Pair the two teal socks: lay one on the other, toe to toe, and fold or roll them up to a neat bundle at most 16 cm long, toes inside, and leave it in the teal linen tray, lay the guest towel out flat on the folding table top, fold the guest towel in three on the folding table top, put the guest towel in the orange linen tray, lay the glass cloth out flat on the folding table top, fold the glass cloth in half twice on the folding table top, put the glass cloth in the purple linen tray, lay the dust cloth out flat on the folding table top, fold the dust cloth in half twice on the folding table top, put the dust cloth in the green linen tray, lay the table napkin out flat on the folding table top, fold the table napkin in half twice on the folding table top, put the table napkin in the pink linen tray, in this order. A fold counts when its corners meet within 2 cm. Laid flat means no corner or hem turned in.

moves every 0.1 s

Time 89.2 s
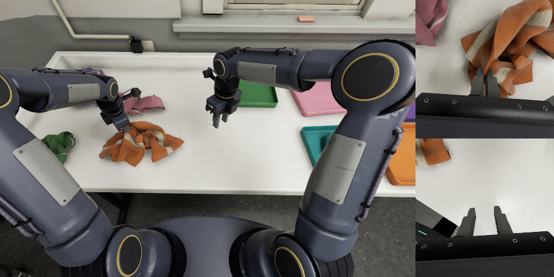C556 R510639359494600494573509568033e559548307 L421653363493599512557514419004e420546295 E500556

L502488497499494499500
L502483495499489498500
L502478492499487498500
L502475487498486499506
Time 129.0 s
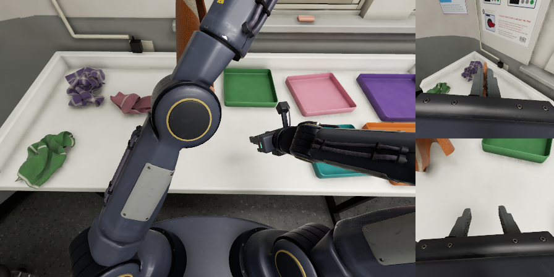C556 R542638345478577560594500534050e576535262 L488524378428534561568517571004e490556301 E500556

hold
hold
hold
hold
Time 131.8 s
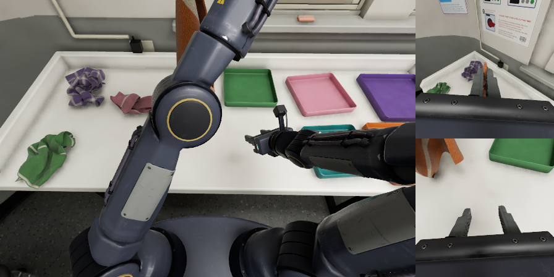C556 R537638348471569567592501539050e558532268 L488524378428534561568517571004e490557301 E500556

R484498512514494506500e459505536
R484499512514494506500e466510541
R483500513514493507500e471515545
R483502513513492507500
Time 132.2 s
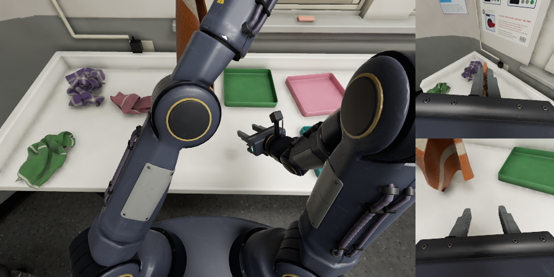C556 R531639353459551575588500547050e543535284 L488524378428534561568517571004e490556301 E500556

R484504513512492508500
R487504511511493507500
R490504508509494505500
R494502504505496503500
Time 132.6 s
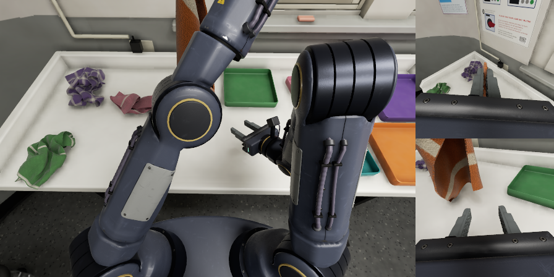C556 R526641358448536577583500556050e538544301 L488524378428534561568517571004e490556300 E500556

R497500501
hold
hold
hold
hold
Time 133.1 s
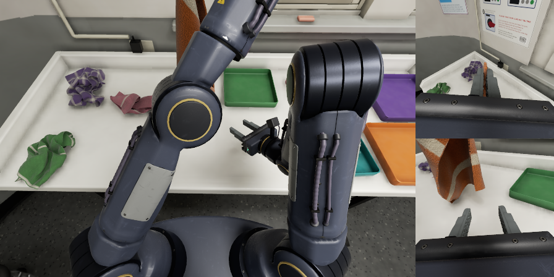C556 R525641358446534577582501557050e539545303 L488523378428534561568517571004e490556300 E500556

R499499499
R498499499
hold
hold
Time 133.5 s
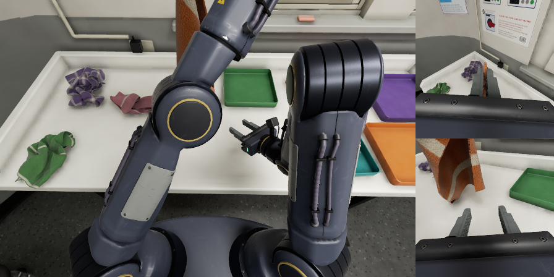C556 R525641359446534577582501557050e538545303 L488524378428534561568517571004e490556300 E500556

hold
hold
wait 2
R495499500501504500500
R490499501501507500503
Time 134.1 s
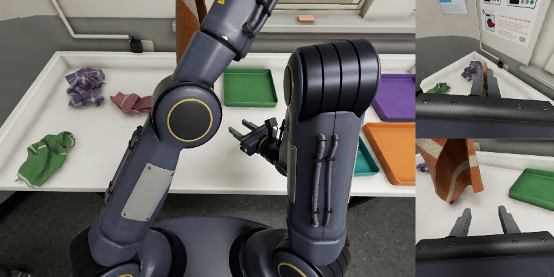C556 R523641359449533579584500554050e537545303 L488524378428534561568517571004e490556300 E500556

R485499501500511500500
R483499502500513500500
R481499502500515500500
R482499502500514500503
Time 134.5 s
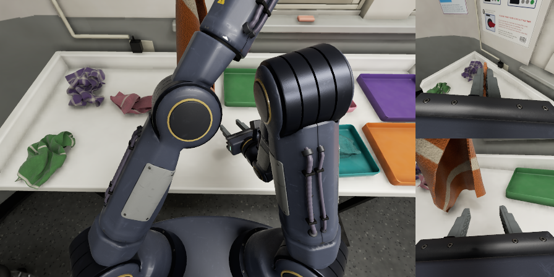C556 R516641360464534587593501538053e527545297 L488524378428534561568517571004e490556300 E500556

R488499501500509500495e489498491
Re511497502
R501499500500502500494e519497506
R495499501500505500504e507499500
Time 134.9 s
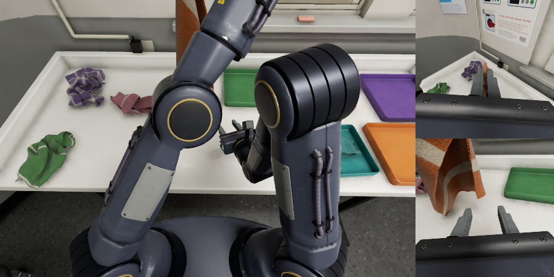C556 R515641360469534589595501532047e527544296 L488524378428534561568517571004e490557301 E500556

R487499502500510499500e487500492
R484499501500511499500e479502489 L498499498
R487499500500509500500e484502492
R493499500e493502496
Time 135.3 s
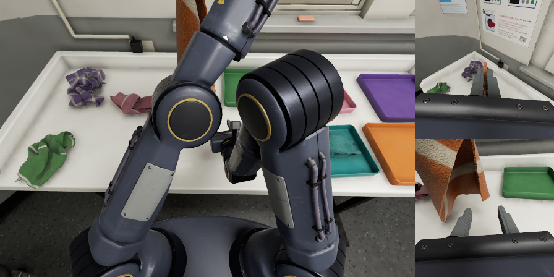C556 R510641362483534592598500518047e522544293 L488524378428534561568517571004e491557301 E500556

R498499499500502500500e498501498
Re500501500
hold
hold
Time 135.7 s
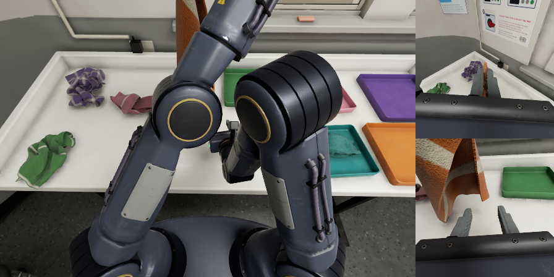C556 R509641361483534593598500517047e521544292 L488524378428534561568517571004e491557301 E500556

hold
hold
hold
R499500499e505501504
Re512501508
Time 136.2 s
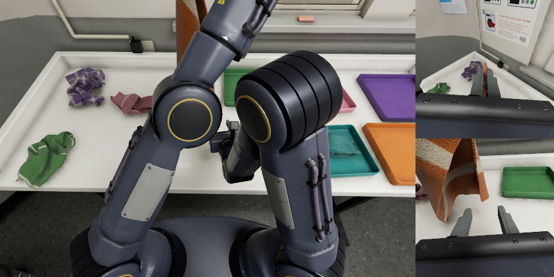C556 R509641361483534593598500518047e522544293 L488524378428534561568517571004e491557301 E500556

Re516500510
R499498501e513501508
R497498505501501500500e505502504
R495499508501502500500e497504503
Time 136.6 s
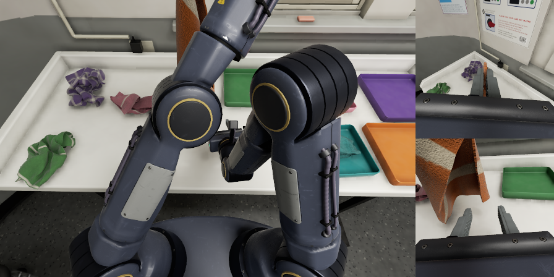C556 R509641362484534593598500517047e526544296 L488524378428534561568517571004e490557301 E500556

R494500512501503500500e493505503
R493500514501503500500e491506503
R494500515501504500500e494506506
R496501514501504500500e501507510
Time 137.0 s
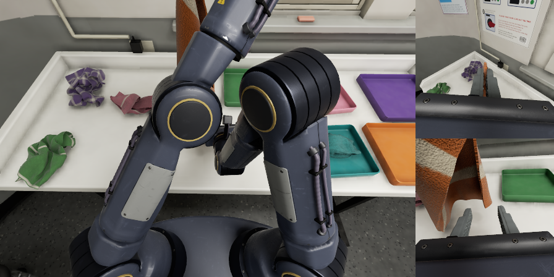C556 R506641368488532594599500512047e523546297 L488524378428534561568517571004e491557301 E500556

R497500514501503501500e507507513
R498501514501503500500e510507515
R499501514501503500500e512508516
R499502514e510508515
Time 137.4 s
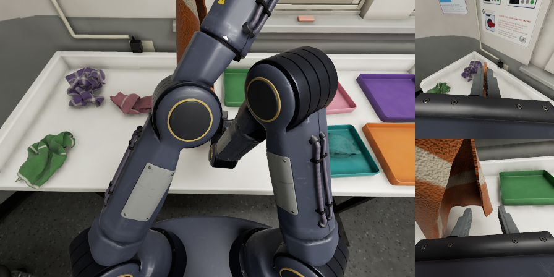C556 R505642375493531595600500508047e527549303 L488524378428534561568517571004e491557301 E500556

R500503514e505508511
R501504513e501507509
R501503509e500506506
R501502505e501504504
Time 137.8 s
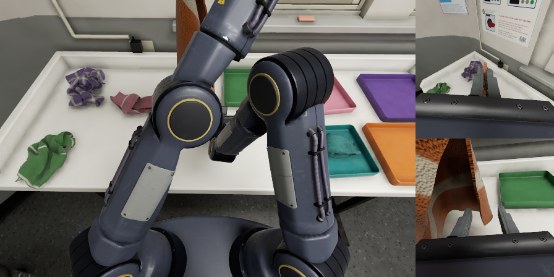C556 R506643380493531595600500507047e528551307 L488524378428534561568517571004e491557300 E500556

Re500502502
hold
hold
hold
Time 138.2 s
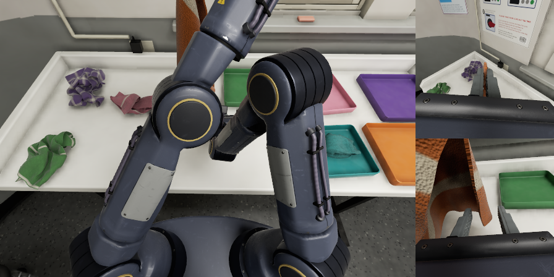C556 R506644381493531595600500507047e528551307 L488524378428534561568517571004e491557300 E500556

hold
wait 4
R499499499501500500488
hold
R499499499500500500500
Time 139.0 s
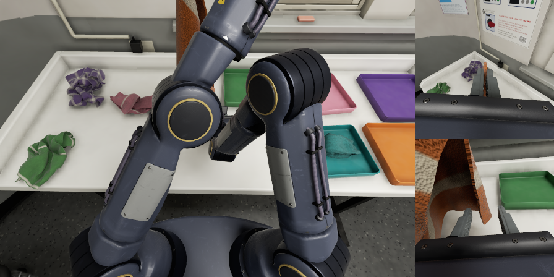C556 R506644381493530595600500507047e527552308 L488524378428534561568517571004e491557301 E500556

hold
hold
R500500499500500500489
hold
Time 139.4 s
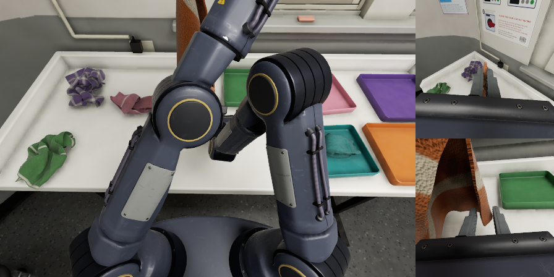C556 R506644381493531595600500507023e528551307 L488524378428534561568517571004e491557301 E500556

hold
R499499500500500500490
R499499500500500500490
R500499500500500500497
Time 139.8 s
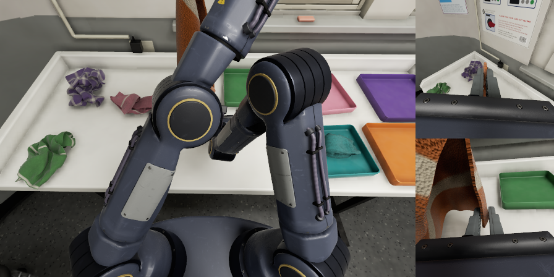C556 R506644381493531595600500507014e528551308 L488524378428534561568517571004e491557301 E500556

R500499499
hold
hold
R500499499500500500495
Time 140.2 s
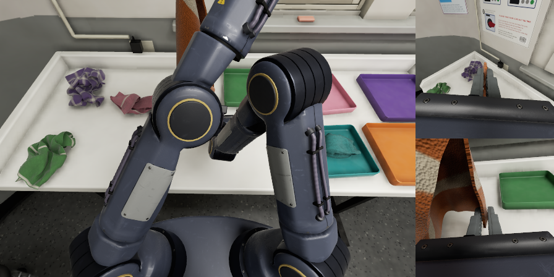C556 R506644381493531595600500507010e528551308 L488524378428534561568517571004e491557301 E500556

R500499499500500500495
hold
hold
R499499500
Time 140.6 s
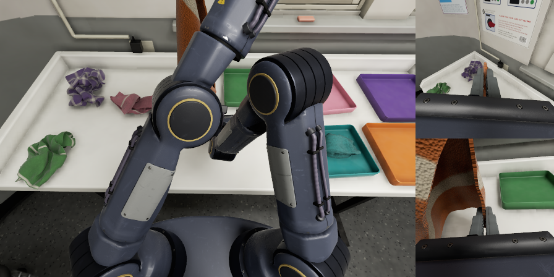C556 R506644381493531595600501507004e528551307 L488524378428534561568517571004e491557301 E500556

hold
hold
hold
hold
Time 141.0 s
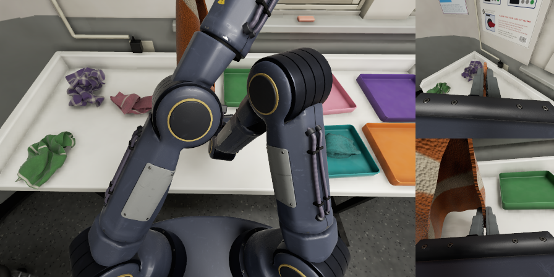C556 R506644381493531595600501507004e528551307 L488524378428534561568517571004e491557300 E500556

hold
hold
hold
hold
